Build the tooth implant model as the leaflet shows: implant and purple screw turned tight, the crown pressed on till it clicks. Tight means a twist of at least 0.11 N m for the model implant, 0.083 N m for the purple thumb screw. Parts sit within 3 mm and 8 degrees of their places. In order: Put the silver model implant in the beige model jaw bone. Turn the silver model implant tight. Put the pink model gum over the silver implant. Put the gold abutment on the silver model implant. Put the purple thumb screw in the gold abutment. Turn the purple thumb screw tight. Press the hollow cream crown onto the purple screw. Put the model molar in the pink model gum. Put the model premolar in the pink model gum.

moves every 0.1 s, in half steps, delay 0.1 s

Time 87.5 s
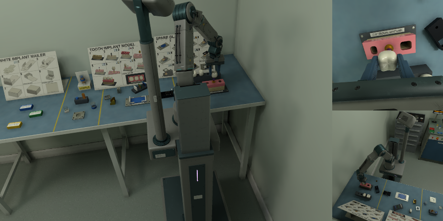C538 R555727616500600500400500493039e510607569

hold
R498500499500500500500
R500500500
R500502500
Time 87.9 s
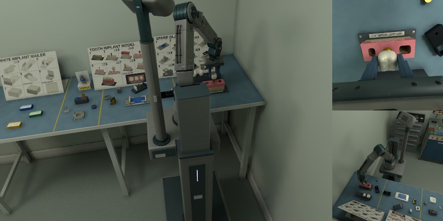C538 R554729615500600500401500488039e511607569

R500514500
R502528501
R502530501
R500524500
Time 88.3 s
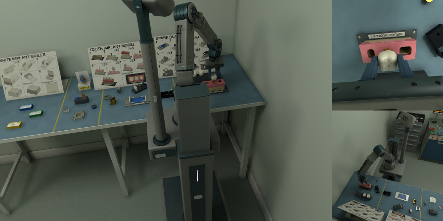C538 R554732615500600500401500488039e512609571

R498518499
R500514500
R502508501
R502508501
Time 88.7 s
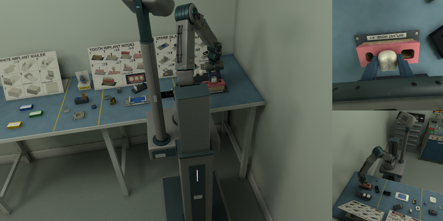C538 R554736615500600500401500488039e513610574

hold
hold
R502500501
hold
hold
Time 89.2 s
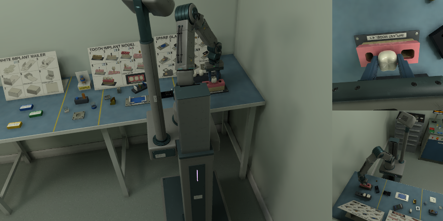C538 R554736615500600500401500488039e513610574

hold
R500500500
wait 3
R500500500500500500517
hold
hold
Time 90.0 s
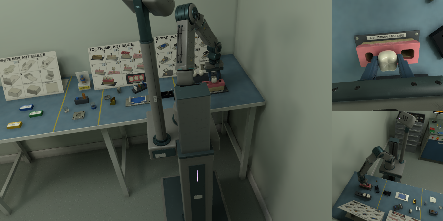C538 R554736615500600500401500488053e513610574

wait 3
R500498500
R500488500
R500474500
R498456503500498500500
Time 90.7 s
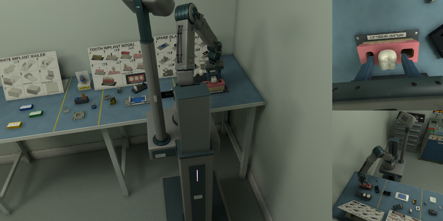C538 R554734615500600500401500488056e513610573

R487446513500490500503
R460456538500460500500
R439474562500430500500
R425488576498408499495
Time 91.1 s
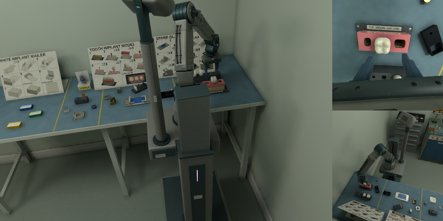C538 R549725621500600500405500468059e510606567

R421498578498398499500
R420504580500394500500
R425512576500394500500e492526537
R440528560500400500500e498528539
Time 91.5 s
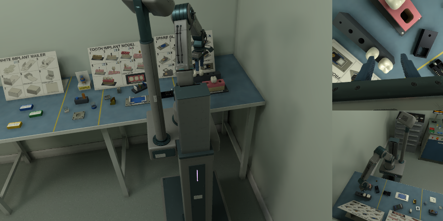C538 R531724638500600500455500411054e508609572

R458538541500412500500e509526535
R481534521502442501500e512520524
R492526507502472501500
hold
